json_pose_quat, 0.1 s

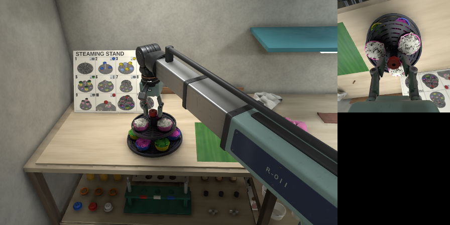R 656 -422 947, 0 0 -100, 98 21 0, 44. Base. Camera 272 268 1456, 35 -76 -55, -91 -40 -3
{"arm": {"position": [0.656, -0.422, 0.947], "rotation": [0.002, 0.630, 0.777, 0.000], "gripper": 0.044}, "base": [0.000, 0.000, 0.000]}

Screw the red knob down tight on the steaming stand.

{"arm": {"position": [0.657, -0.422, 0.947], "rotation": [0.002, 0.342, 0.940, 0.000]}}
